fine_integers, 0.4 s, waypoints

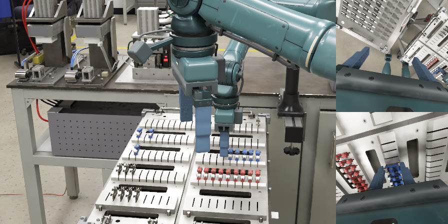R 347 -302 843, 0 0 -100, -32 -95 0, 39. L 530 174 1118, 0 0 -100, 0 -100 0, 110. Base. Camera 681 890 1432, -14 -92 -37, -99 16 -2
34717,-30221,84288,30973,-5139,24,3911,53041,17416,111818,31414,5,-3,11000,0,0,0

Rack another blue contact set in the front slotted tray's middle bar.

34973,-30349,83173,30972,-5128,-41,5311,53043,17410,111822,31414,4,-1,11000,-6,-6,0
